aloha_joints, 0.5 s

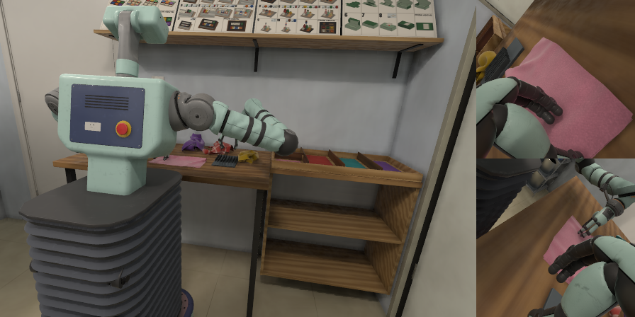R joints 23 71 1 120 141 -104 -16, 380 -281 920, 0 0 -100, 0 100 0, 44, tips 12 11 104, 18 67 105, 3 68 105. L joints 44 37 -29 107 106 -100 -8, 448 93 814, 0 0 -100, 2 100 0, 44, tips 12 -11 105, 18 -67 105, 3 -68 105. Torso joints 187. Base. Camera -650 -471 1158, 95 13 -27, 15 -99 6
[0.760, 0.652, -0.499, 1.874, 1.843, -1.737, -0.140, 0.54, 0.012, -0.011, 0.105, 0.018, -0.067, 0.105, 0.003, -0.068, 0.105, 0.404, 1.236, 0.023, 2.099, 2.462, -1.820, -0.286, 0.54, 0.012, 0.011, 0.104, 0.018, 0.067, 0.105, 0.003, 0.068, 0.105, 0.187, 0.000, 0.000, 0.000]

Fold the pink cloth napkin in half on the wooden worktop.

[0.755, 0.647, -0.500, 1.868, 1.835, -1.733, -0.149, 0.54, 0.012, -0.011, 0.105, 0.018, -0.068, 0.105, 0.003, -0.067, 0.105, 0.405, 1.236, 0.021, 2.098, 2.462, -1.820, -0.286, 0.54, 0.012, 0.012, 0.104, 0.018, 0.068, 0.105, 0.003, 0.068, 0.105, 0.187, 0.000, 0.000, 0.000]
